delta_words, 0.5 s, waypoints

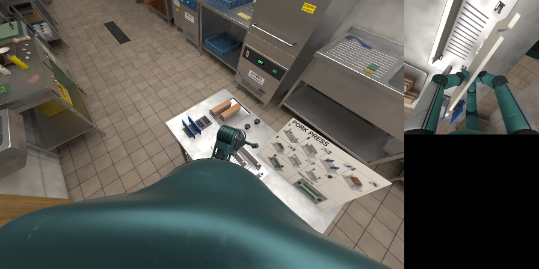R 149 662 277, 0 100 0, -80 0 -60, 1, tips 0 -13 152, 5 3 149, -6 3 149. Base. Camera 810, 0 88 48, 100 0 0

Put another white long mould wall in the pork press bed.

R right 33 down 47 near 45 tipaway 0 open 28t500530480i472483473m527484474 B500500500
